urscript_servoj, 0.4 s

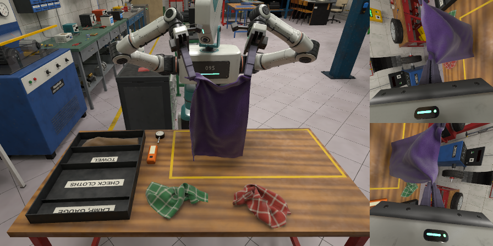R joints 120 38 -72 104 -95 87 -27, 521 -98 1246, 72 26 -65, 67 0 74, 5. L joints 118 37 -68 103 -97 90 -27, 521 100 1248, 72 -25 -65, -67 -1 -74, 3. Torso joints 308. Base. Camera 1299 -106 1535, -85 -2 -53, -1 100 -2
servoj([2.1009, 0.6669, -1.2556, 1.8119, -1.6571, 1.5102, -0.4753]) # right
rq_move(246) # right
servoj([2.0514, 0.6511, -1.1830, 1.8043, -1.6896, 1.5662, -0.4778]) # left
rq_move(249) # left
set_torso([0.308])
set_base([0.000, 0.000, 0.0000])

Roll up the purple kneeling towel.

servoj([2.0905, 0.6589, -1.2609, 1.7781, -1.6702, 1.4970, -0.5023]) # right
rq_move(255) # right
servoj([2.0406, 0.6451, -1.1891, 1.7722, -1.7030, 1.5519, -0.5069]) # left
rq_move(254) # left
set_base([0.000, 0.000, -0.0001])
